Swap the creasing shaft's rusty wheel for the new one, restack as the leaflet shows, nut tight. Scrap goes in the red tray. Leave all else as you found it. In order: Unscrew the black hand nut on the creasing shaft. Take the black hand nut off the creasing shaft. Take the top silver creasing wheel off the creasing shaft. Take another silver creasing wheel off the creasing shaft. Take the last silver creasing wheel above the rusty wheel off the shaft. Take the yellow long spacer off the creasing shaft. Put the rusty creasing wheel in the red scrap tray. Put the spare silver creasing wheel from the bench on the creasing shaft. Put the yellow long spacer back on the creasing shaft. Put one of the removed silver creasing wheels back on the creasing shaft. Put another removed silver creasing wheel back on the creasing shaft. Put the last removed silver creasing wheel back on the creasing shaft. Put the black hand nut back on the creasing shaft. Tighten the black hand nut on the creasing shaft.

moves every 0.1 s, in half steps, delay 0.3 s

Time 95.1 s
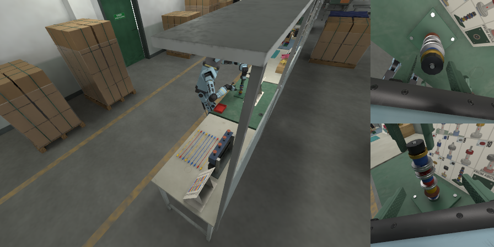C544 R677820763589531532534500406110e573808691 L695811775500600500484500401058e686755851

L500500500500562500500
L498502499500562500500
L498502499500562500500
L500500500500562500500
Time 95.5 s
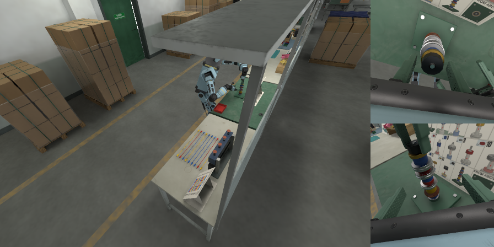C544 R677820763589531532534500406110e573808691 L695810775500600501442500419058e686757851

L502498501500562500500
L500500500500562500500
L500500500500562500500
L500500500500562500500
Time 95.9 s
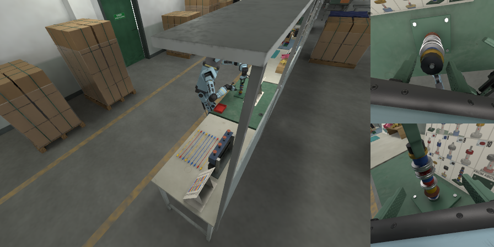C544 R677820763589531532534500406110e573808691 L695811775500600501411500454058e686758851

L500500500500562500500
L500500500500562500500
L500500500500562500500
L500500500500550500500
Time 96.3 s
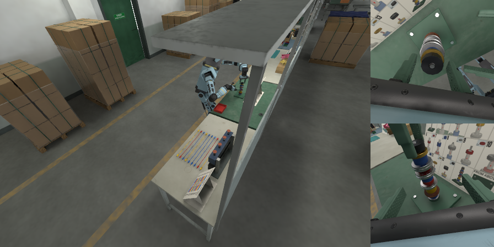C544 R677820763589531532534500406110e573808691 L695811775500600500400500498058e686759851

hold
L500500500500506500500
hold
hold
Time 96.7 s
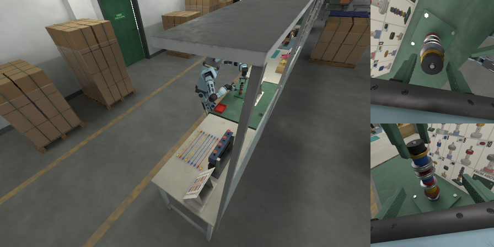C544 R677820763589531532534500406110e573808691 L695811775500600500407500537058e686760851

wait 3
L500500500500500500496
hold
L500500500500500500496
hold
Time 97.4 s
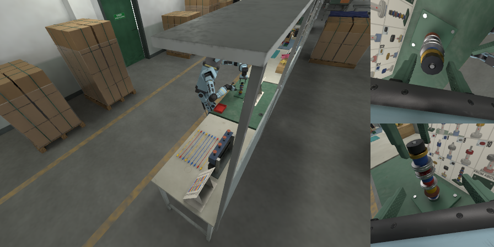C544 R677820763589531532534500406110e573808691 L695811775500600500407500537057e686760851

L500500500500500500496
hold
L500500500500500500496
hold
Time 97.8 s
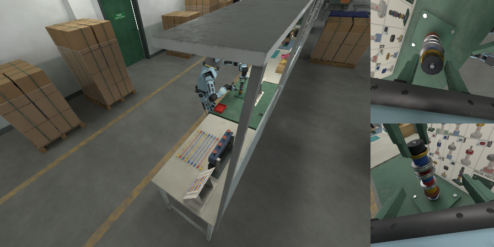C544 R677820763589531532534500406110e573808691 L695811775500600500407500537046e686760851

L500500500500500500496
hold
L500500500500500500496
hold
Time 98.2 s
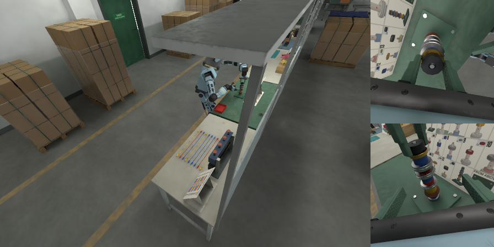C544 R677820763589531532534500406110e573808691 L695811775500600500407500537039e686760851

L500500500500500500496
L500500500500500500505
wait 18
L500500500500482500500
L500500500500450500500
L500500500500428500500
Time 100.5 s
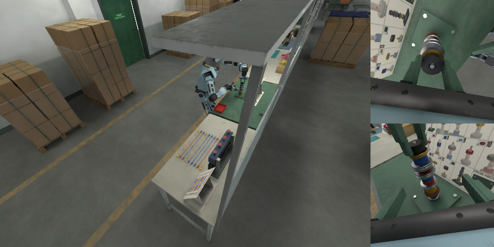C544 R677820763589531532534500406110e573808691 L695811775500600500407500537038e686760851

L500500500500420500500
L500500500500418500500
L500500500500420500500
L500500500500420500500
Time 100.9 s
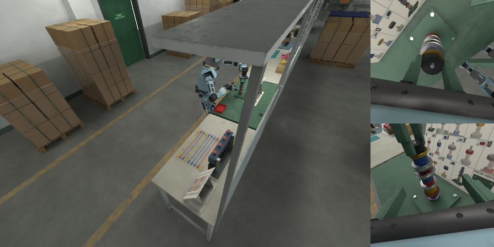C544 R677820763589531532534500406110e573808691 L695811775500600500400500492038e686761851

L500500500500420500500
L500500500500420500500
L500500500500420500500
L500500500500418500500
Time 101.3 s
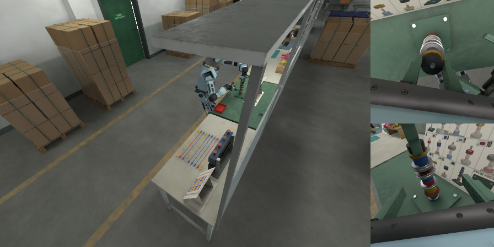C544 R677820763589531532534500406110e573808691 L695811775500600500422500437038e686761851

L500500500500418500500
L500500500500420500500
L500500500500420500500
L500500500500420500500
